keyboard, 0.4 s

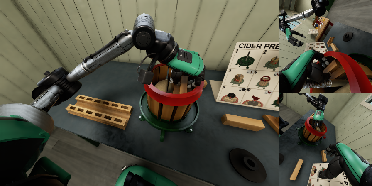R 426 131 241, 0 100 0, -87 0 50, 65, tips 15 6 124, 21 87 126, 4 87 126, -13 87 122, -27 89 109. L 141 238 252, 22 93 29, -94 12 32, 23, tips 15 -24 125, 24 -62 125, 7 -62 125, -10 -42 56, -21 -41 51. Base. Camera 468, -7 74 67, 100 9 0

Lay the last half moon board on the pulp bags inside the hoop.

R> x1 L> r3 s1 z2 thumb 0 2 -1
